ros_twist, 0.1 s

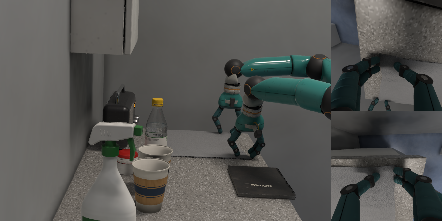R 506 -563 19, 4 0 -100, -100 -3 -4, 29, tips 0 -24 145, 12 22 146, -12 23 147. L 484 -301 21, 1 -28 -96, 99 14 -3, 29, tips 0 24 145, 12 -23 147, -12 -23 147. Camera 783 1168 503, -2 -97 -24, -100 1 5

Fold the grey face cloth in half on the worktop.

right_twist: {linear: {x: 0.000, y: 0.000, z: 0.000}, angular: {x: 0.00, y: 0.00, z: 0.00}}
right_gripper: {position: 0.030}
right_thumb: {thumb_x: 0.000, thumb_y: 0.000, thumb_z: 0.000}
right_index: {index_x: 0.000, index_y: 0.000, index_z: 0.000}
right_middle: {middle_x: 0.000, middle_y: 0.000, middle_z: 0.000}
left_twist: {linear: {x: 0.007, y: -0.007, z: -0.013}, angular: {x: 0.00, y: 0.00, z: 0.00}}
left_gripper: {position: 0.030}
left_thumb: {thumb_x: 0.000, thumb_y: 0.000, thumb_z: 0.000}
left_index: {index_x: 0.000, index_y: 0.000, index_z: 0.000}
left_middle: {middle_x: 0.000, middle_y: 0.000, middle_z: 0.000}
